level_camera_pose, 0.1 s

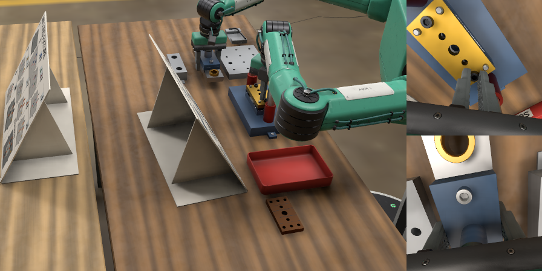R 62 930 1614, 0 100 0, -97 0 -24, 56. L 233 871 1342, 0 100 1, 83 1 -55, 11. Camera 958, 3 61 79, 100 -5 0
R515732653500600500403500476056 L558718585500600501583501445011

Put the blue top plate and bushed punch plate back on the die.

R516731653499600500403499476046 L559718585499600500555501416000
